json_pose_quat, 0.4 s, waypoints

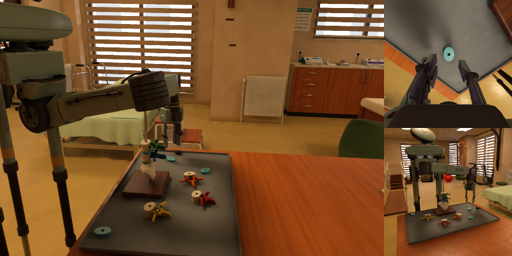R 502 342 90, 0 0 -100, -55 -83 0, 44. Base. Camera 874 -642 501, -26 91 -32, 96 29 2
{"arm": {"position": [0.502, 0.342, 0.090], "rotation": [0.002, 0.957, -0.290, -0.001], "gripper": 0.044}, "base": [0.000, 0.000, 0.000]}

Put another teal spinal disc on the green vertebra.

{"arm": {"position": [0.499, 0.339, 0.024], "rotation": [0.002, 0.956, -0.294, -0.001]}}
